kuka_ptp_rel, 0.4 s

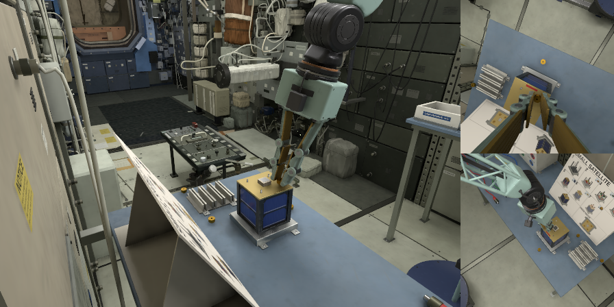R joints 16 39 104 -9 24 155, 830 -249 975, 20 -12 -97, -28 94 -18, 16. Torso joints 152. Camera 1262 250 1327, -45 -79 -42, -87 50 -1

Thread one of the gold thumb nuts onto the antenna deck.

PTP_REL {A1 -0.12, A2 -0.09, A3 -0.01, A4 -0.63, A5 0.17, A6 12.70}
GRIP(12.5)
